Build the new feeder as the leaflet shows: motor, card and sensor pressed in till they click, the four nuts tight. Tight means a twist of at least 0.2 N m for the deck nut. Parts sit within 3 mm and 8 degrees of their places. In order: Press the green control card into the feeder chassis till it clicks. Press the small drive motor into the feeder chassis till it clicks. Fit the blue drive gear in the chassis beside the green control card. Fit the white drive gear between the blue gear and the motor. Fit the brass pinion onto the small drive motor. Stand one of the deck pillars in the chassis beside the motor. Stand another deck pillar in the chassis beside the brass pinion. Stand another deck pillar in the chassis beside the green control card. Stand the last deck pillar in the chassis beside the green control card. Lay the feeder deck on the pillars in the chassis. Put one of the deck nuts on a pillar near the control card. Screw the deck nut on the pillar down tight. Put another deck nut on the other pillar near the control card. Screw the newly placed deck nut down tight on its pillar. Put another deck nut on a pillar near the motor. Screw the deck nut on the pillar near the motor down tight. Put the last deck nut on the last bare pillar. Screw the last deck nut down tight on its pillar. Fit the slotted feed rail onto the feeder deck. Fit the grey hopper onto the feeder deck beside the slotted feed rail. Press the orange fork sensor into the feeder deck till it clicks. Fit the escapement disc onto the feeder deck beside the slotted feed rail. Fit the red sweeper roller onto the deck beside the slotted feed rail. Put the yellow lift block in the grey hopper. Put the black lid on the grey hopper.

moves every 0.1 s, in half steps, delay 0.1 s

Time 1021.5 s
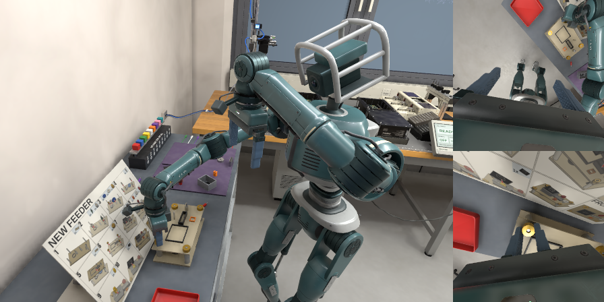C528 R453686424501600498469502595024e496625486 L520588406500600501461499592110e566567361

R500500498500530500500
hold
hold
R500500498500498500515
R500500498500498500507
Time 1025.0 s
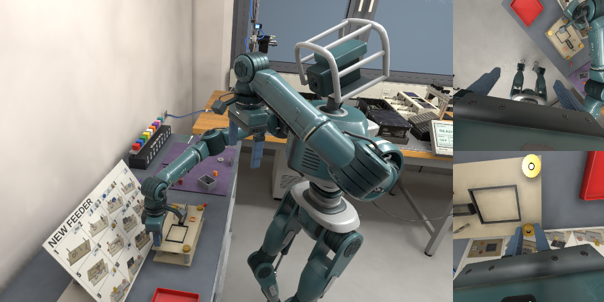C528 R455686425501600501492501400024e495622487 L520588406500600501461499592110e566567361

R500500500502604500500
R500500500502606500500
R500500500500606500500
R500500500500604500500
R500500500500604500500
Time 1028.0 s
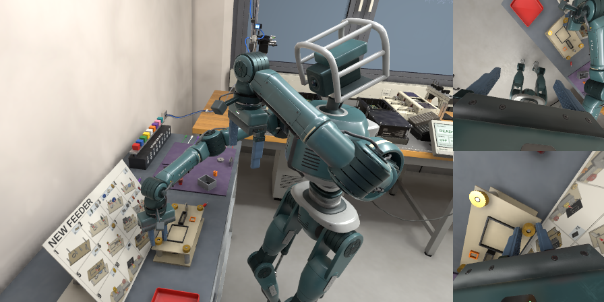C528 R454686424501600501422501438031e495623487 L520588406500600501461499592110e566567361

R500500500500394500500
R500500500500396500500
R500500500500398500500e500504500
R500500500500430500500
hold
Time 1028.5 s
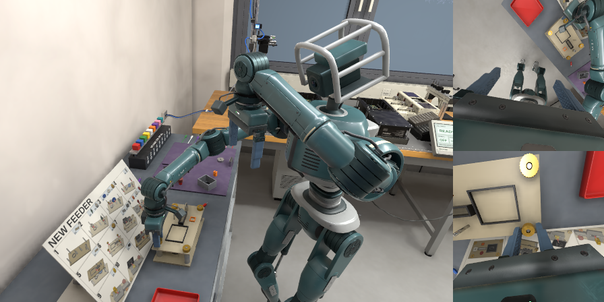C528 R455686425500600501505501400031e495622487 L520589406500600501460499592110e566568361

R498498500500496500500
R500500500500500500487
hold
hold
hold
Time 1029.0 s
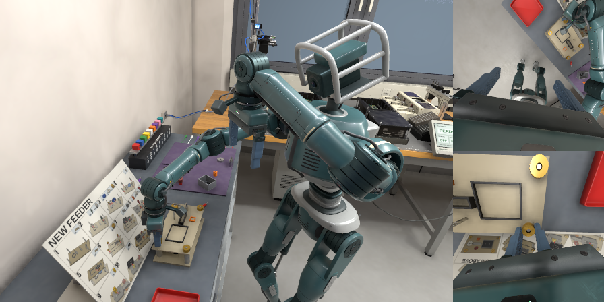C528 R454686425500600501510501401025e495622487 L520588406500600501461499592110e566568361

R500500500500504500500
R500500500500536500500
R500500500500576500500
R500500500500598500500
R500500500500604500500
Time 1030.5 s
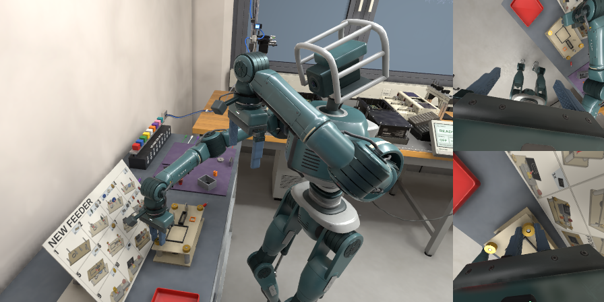C528 R453686424502600499421502562024e495624487 L520588406500600501461499592110e566568361

R500500500500604500500
R500500500502602500500
R500500500502570500500
R500500500500528500500
hold
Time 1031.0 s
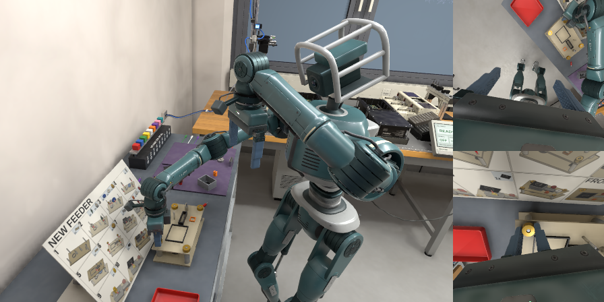C528 R453686425501600498489502599024e497626486 L520588406500600501461499592110e566567361

hold
R500500500500500500515
R500500500500500500507
hold
hold
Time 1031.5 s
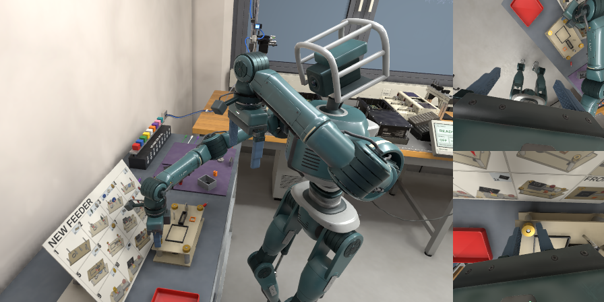C528 R453686425501600499490502599031e496626486 L520588406500600501461499592110e566567361

R500500500500484500500
R500500500500444500500
R500500500500410500500
R500500500498396500500
R500500500498394500500
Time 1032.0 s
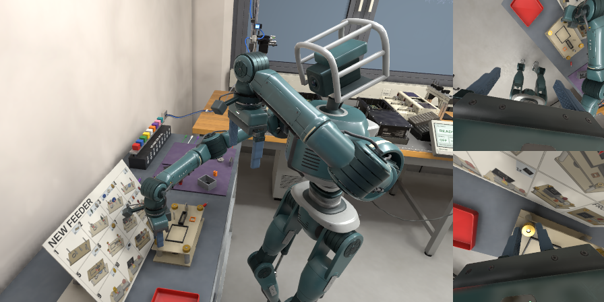C528 R453686424501600499446502584031e496625486 L520588406500600501461499592110e566567361

R500500500500394500500
R500500500500394500500
R500500500500396500500
R500500500500396500500
R500500500498394500500
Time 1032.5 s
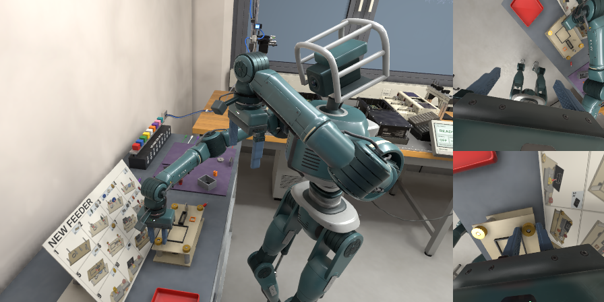C528 R454686424502600500400502502031e496624487 L520588406500600501461499592110e566567361

R498500502500394500500
R498500502500394500500
R498500500500394500500
R500500500500396500500
R500500500500394500500
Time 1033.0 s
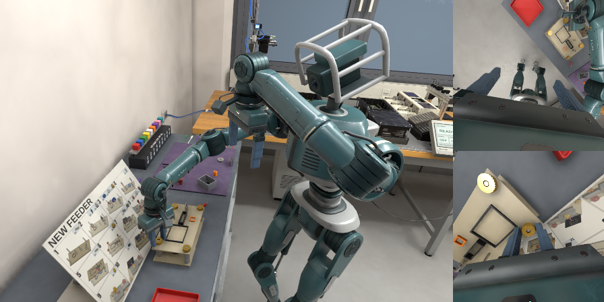C528 R454686425501600501443502418031e495622487 L520588406500600501461499592110e566567361

R500500500500396500500
R500500500500412498500
R500500500500452500500
R500500500500484500500
hold
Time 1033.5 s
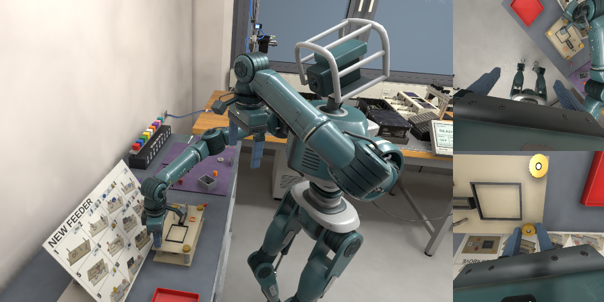C528 R454686425500600502510502401031e495621487 L520588406500600501461499592110e566567361

R502500500500500500487
hold
hold
hold
R498500500500518500500
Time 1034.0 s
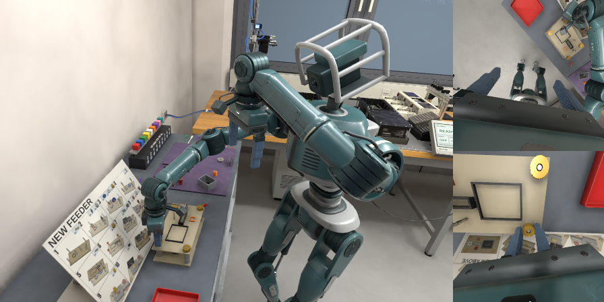C528 R455686425500600502511502401025e495621487 L520588406500600501461499592110e566567361

R500500500500558500493e502510502
R500500500500590500504
R500500500500604500500
R500500500500606500500
R500500500500604500500
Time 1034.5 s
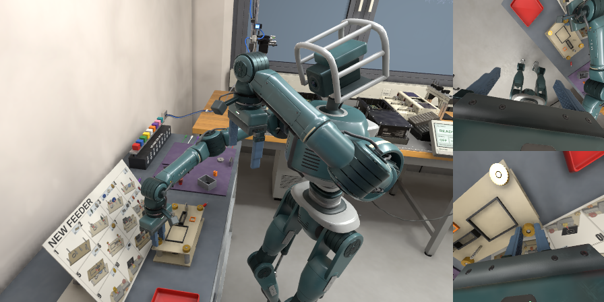C528 R455686425501600501446502416024e495623487 L520588406500600501461499592110e566568361

R500500500500604500500
R500500502500604500500
R500500502500606500500
R500500500502606500500
R500500500502604498500
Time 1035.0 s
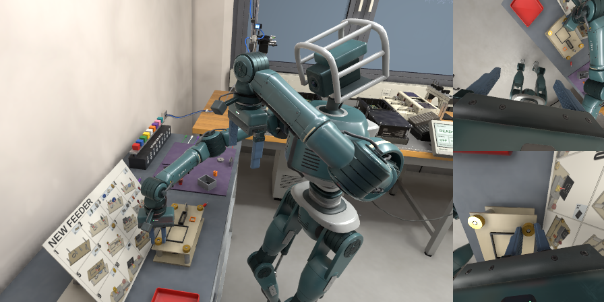C528 R454686424502600500400502497024e495624487 L520588406500600501461499592110e566568361

R500500500500606500500
R500500500500606500500
R502500500500606500500
R502500500500606500500
R502500500502604500500e506510497
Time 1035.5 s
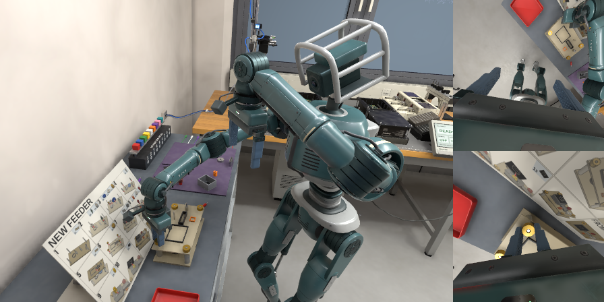C528 R453686424501600498443502582024e496624487 L520588406500600501461499592110e566568361

R500500500502588498515e507510495
R500500500500548500507e504504497
R500500500500514500500
hold
R500500500500484500500
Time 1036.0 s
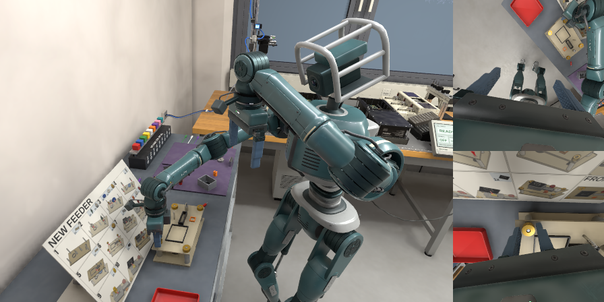C528 R453686425501600498490502599031e497626486 L520588406500600501461499592110e566567361

R500500500500444500500
R500500500500408500500
R500500500498396500500
R500500500498394500500
R500500500500394500500
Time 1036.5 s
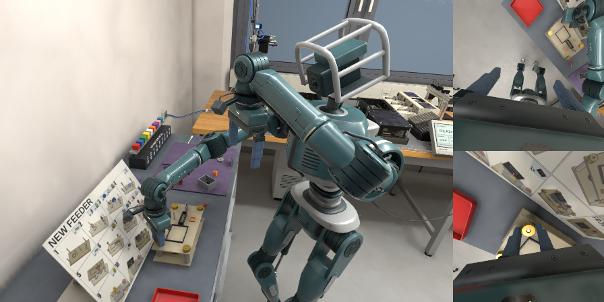C528 R453686424502600499431502572031e496625486 L520588406500600501461499592110e566567361

R500500500500394500500
R500500500498394500500
R500498500498394500500
R500498500500396500500
R498498502500394500500
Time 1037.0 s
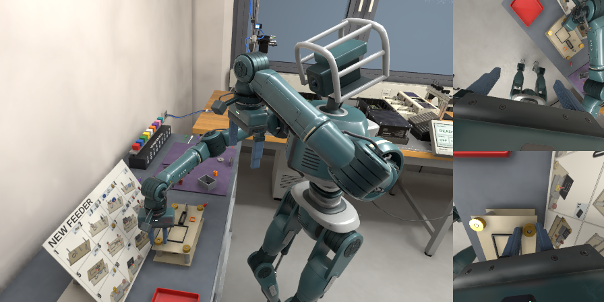C528 R455686423502600499402502482032e495623487 L520589406500600501460499592110e566567361

R497502505500394500500
R498502502500394500500
R500500500500394500500
R500500500500394500500
R500500500500396500500
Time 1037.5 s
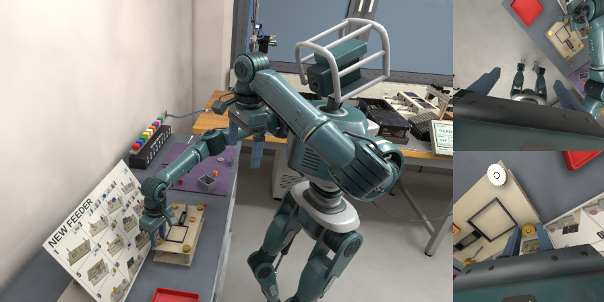C528 R455686425501600501460502408031e495622487 L520588406500600501461499592110e566567361

R500500500498412500500
R500500500498452500500
R500500500500484500500
hold
R500500500500502500487
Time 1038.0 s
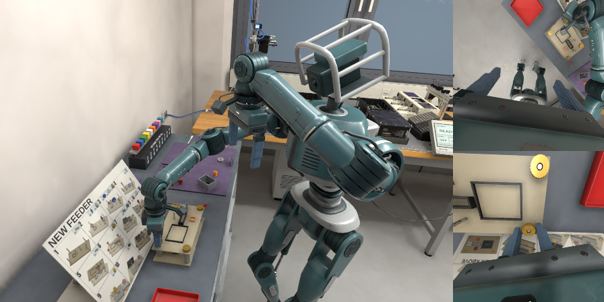C528 R454686425500600501511501401031e495621487 L520588406500600501461499592110e566567361

R500500500500502500500
hold
hold
R500500500500516500500
R500500500500556500493e502508500
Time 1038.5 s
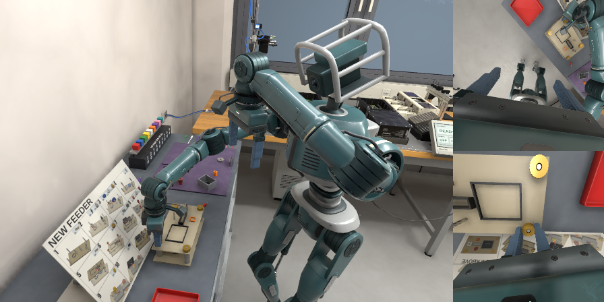C528 R454686425500600501509501400024e495621487 L520588406500600501461499592110e566567361

R500500500502590500504e504510497
R500500500502604500500e502506498
R500500500500606500500e502504500
R500500500500606500500e502504502
R502500500500606498500
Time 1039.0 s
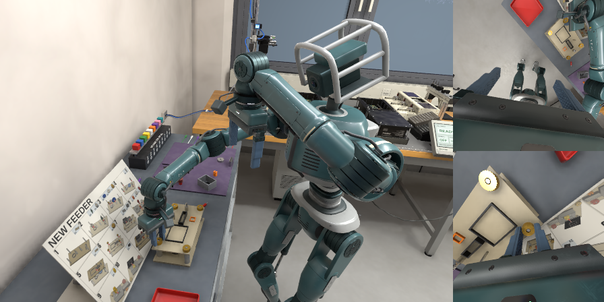C528 R454686425501600501431501427024e495623487 L520588406500600501461499592110e566567361

R505500495500608498500
R505500493500606500500
R503500493500604500500
R500500492498606500500
R500500492498606500500
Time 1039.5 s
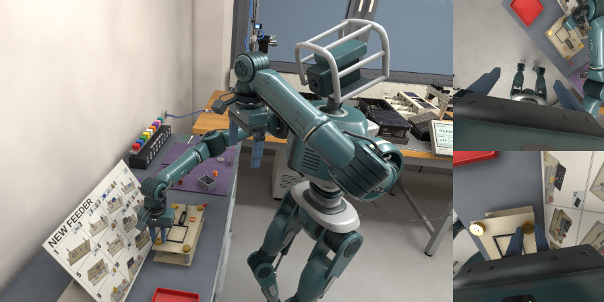C528 R454686425502600501401502517023e495624487 L520588406500600501461499592110e566568361

R498500492498606502500
R497500493498604502500
R495500493498604502500
R495500495498606502500
R493500495498588502500
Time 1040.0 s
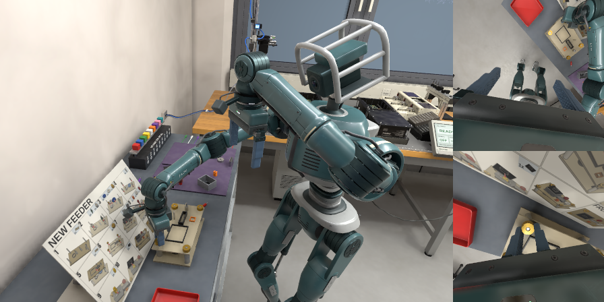C528 R454686425502600499460502591023e496625487 L520588406500600501461499592110e566568361

R493500497500548502500
R491500498500516502500
hold
R492500500
hold
hold
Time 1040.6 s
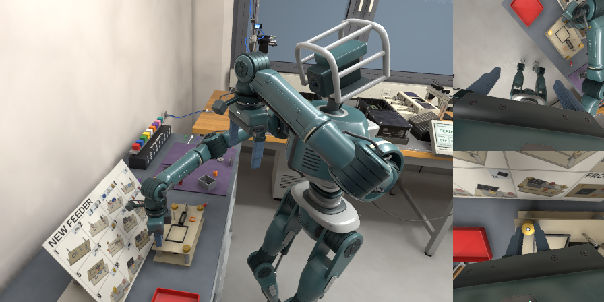C528 R454686425502600499490501600023e496625486 L520588406500600501461499592110e566568361

R500502500500500500500
hold
hold
hold
R500500500500500500500
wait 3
R500500500500500500514
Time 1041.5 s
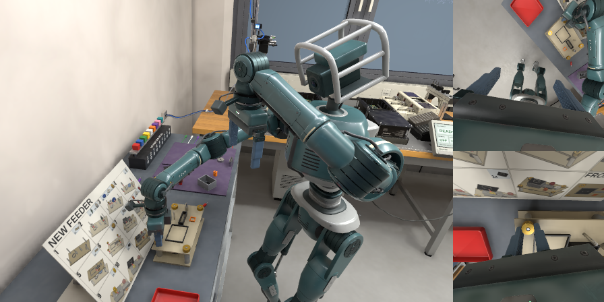C528 R454686425502600499491501600023e496625486 L520588406500600501461499592110e566568361

R500500500500500500508
hold
hold
R500500500500494500500
R498500498498460502500
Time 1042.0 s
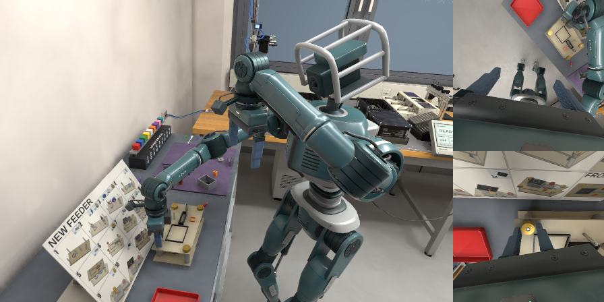C528 R454686425502600499490501600031e496625486 L520588406500600501461499592110e566568361

R494500499496420503500
R494500501498398502500
R498500500500396500500
R500500500500396500500
R502500500498394500500
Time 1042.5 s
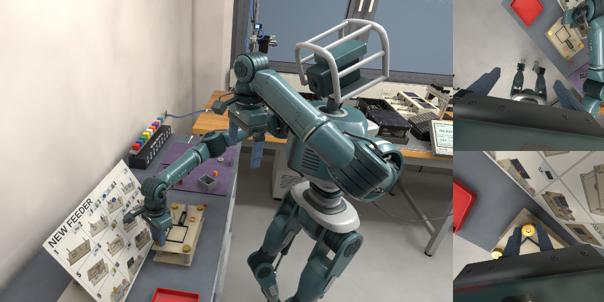C528 R453687424502600499423502564031e496624487 L520588406500600501461499592110e566568361

R500498500498394500500
R500500500500396500500
R500500500500394500500
R500500500500394500500
R500500502500396500500
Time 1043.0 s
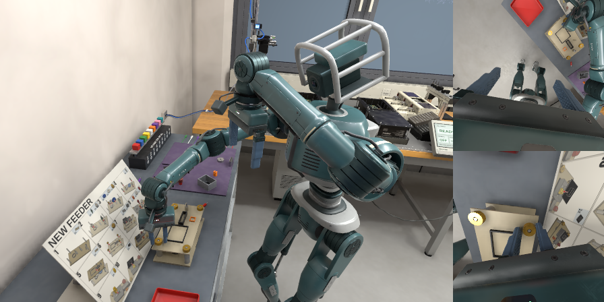C528 R455686424502600500404502471031e495623487 L520588406500600501461499592110e566568361

R500500502500394500500
R500500502500394500500
R500500500498394498500
R502500500498394500500
R502500500500400500500
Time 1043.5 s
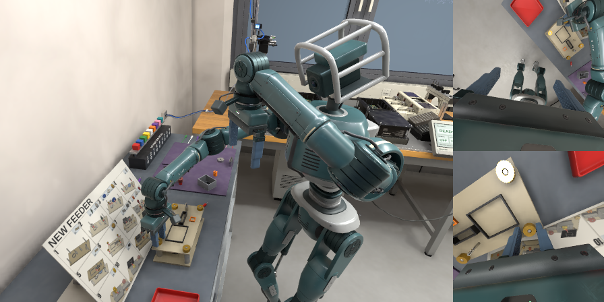C528 R455686425501600501471501404031e494622488 L520588406500600501461499592110e566568361

R502500498500434500500
R500500498500474500500
hold
R500500500500500500487
hold
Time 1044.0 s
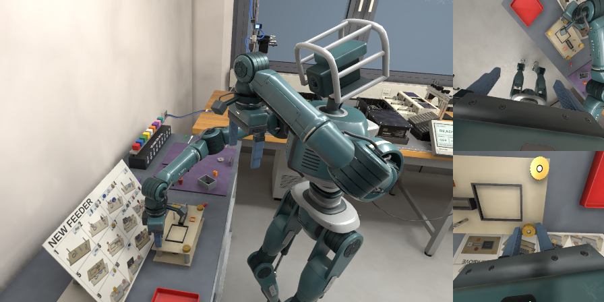C528 R455686425500600501511501401031e494621488 L520588406500600501461499592110e566568361

hold
hold
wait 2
R500502500500536500500
R500502500500570500500
R500502500500584500500
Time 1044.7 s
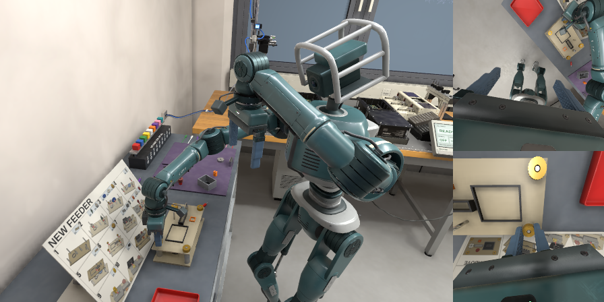C528 R455686425500600501500501400023e494621488 L520588406500600501461499592110e566568361

R500502502500584500500e502510500
R500500502502584500500e504510499
R500500502502584498500
R501502504500584498500
R501502504502584500500
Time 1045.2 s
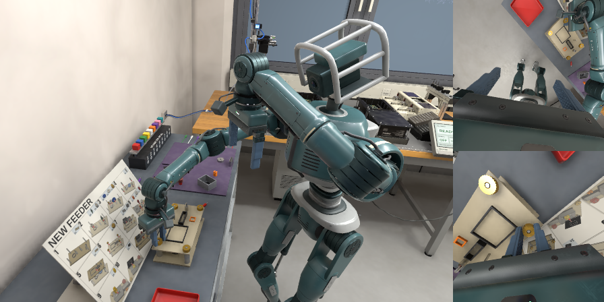C528 R455686424501600501430501429023e495623487 L520589406500600501460499592110e566568361

R501502504502584500500
R501502506502584498500
R503500506502584498500
R500500500500486500500
hold
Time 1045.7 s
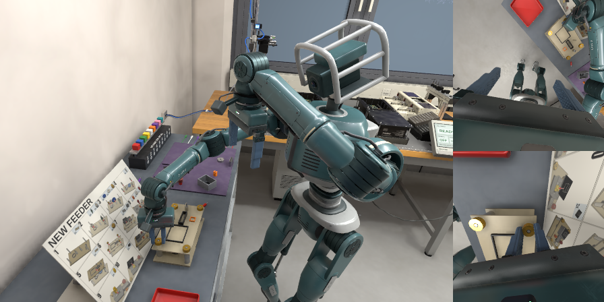C528 R454686424502600499400502499023e495623487 L520589406500600501461499592110e566568361

hold
hold
hold
R500500502500500500490
hold
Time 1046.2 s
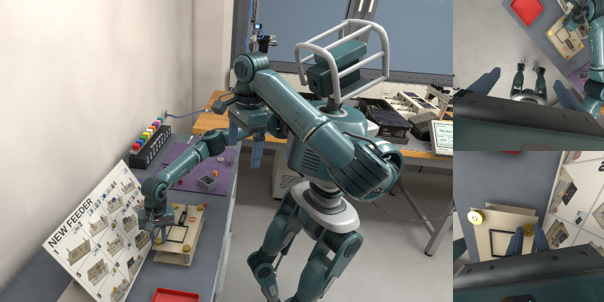C528 R454686424502600499403501477023e495623487 L520588406500600501461499592110e566568361

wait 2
R500500500500502500500
R500500500500518500500
R500500500500538500500
R500500500500546500500
R500500500500546500500
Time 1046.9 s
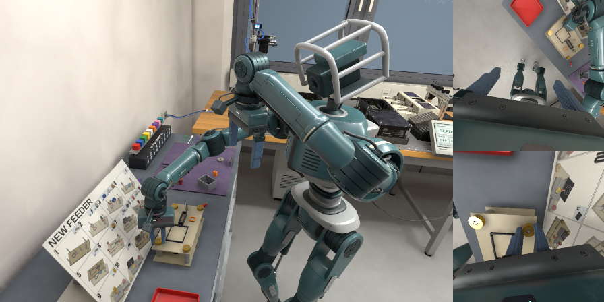C528 R454686424502600499400501491023e495623487 L520588406500600501461499592110e566568361

R502498502500546500500
R502498502500546500500
R502498502502546500500
R502498500502546498500
R502498500500546498500
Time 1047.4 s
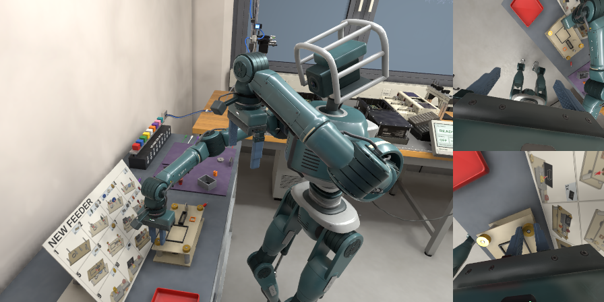C528 R454686424501600499406501533023e495623488 L520589406500600501461499592110e566568361

R504498499500546500500
R504498501500548500500
R504498499500546498500
R504498499500546498500
R504498499500546498500
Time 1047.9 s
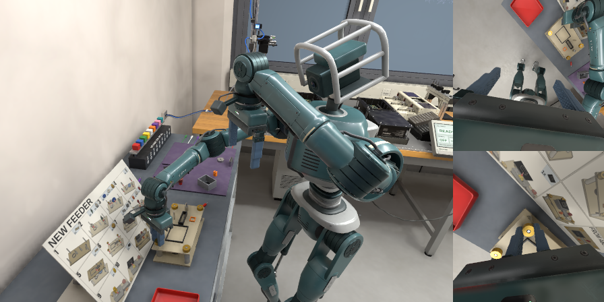C528 R453686424500600498426501567023e495624487 L520589406500600501461499592110e566568361

R504498499500546498500
R504498499500546498500
R504498499500546498500
R504498499500546498500
R504498499500546498500
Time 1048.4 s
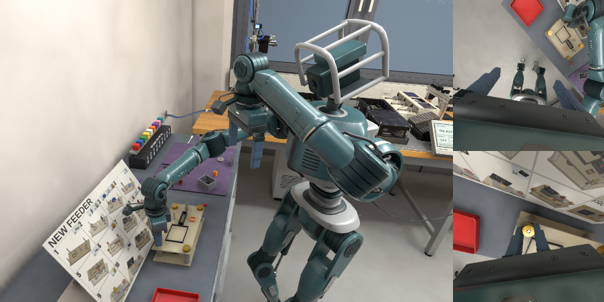C528 R453686424500600498465502594023e495624487 L520589406500600501461499592110e566568361

R506498499500546498500
R506498497500546498500
R506498497500546498500
R506498497498546498500
R504498497498546498500
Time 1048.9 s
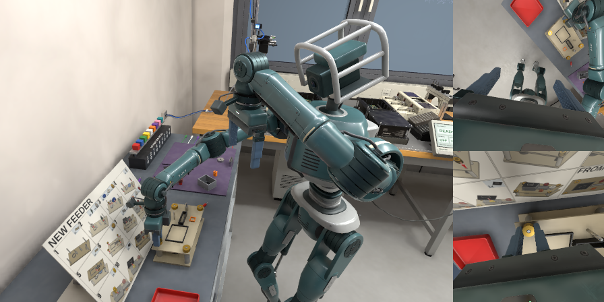C528 R452686425499600498509502600023e496624487 L520589406500600501461499592110e566568361

R506498497500546498500
R506498497500542498500e506508497
R505498495500526498500
hold
hold
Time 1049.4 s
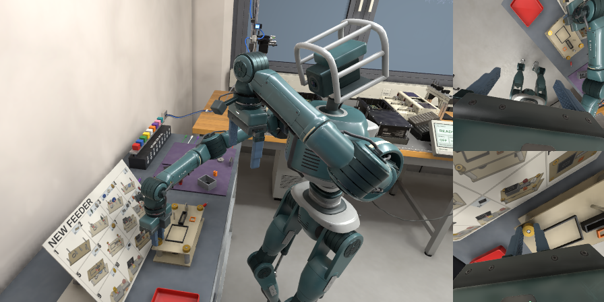C528 R452686425499600499544502590023e496626487 L520588406500600501461499592110e566568361

hold
R503498495498512498500
R503498495498522498500
R503498495500526500500
R503498495500526500500
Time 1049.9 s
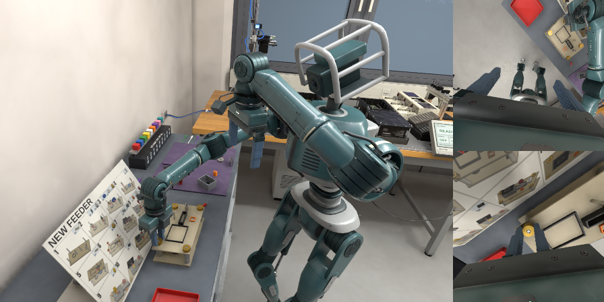C528 R452686425499600498552502585023e496626487 L520588406500600501461499592110e566568361

R505498495498528498500
R505498495498528498500
R505498495498526498500
R503498495500526500500
R500500500500492500500
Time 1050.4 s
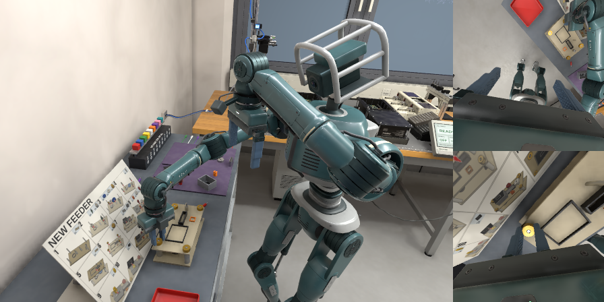C528 R452686426499600499572502569023e496626487 L520589406500600501461499592110e566568361

hold
hold
hold
hold
R502500500500506502500
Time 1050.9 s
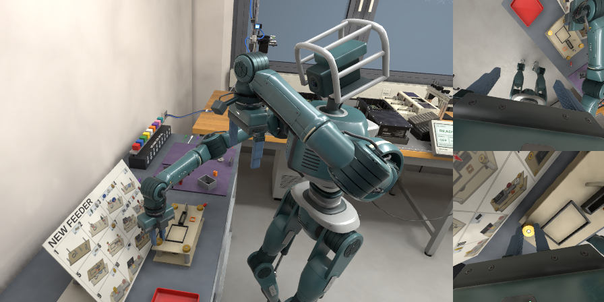C528 R452686426499600499570501572023e496626487 L520588406500600501461499592110e566568361

R502500500500510502500
R502500500500512500500
R500500500500514500500
R500500500500514500500
R500500500500514500500
